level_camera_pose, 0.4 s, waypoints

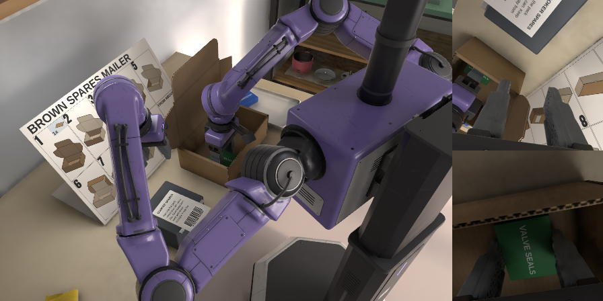R -24 767 688, 0 100 -1, -50 -1 -87, 53. L -168 601 558, 13 95 29, -99 12 4, 40. Base. Camera 794, -2 73 68, 100 2 0
R494692422500600499450499413053 L458650389513595529401512504040 B500500500

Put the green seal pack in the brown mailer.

R492694423500600499450499413072
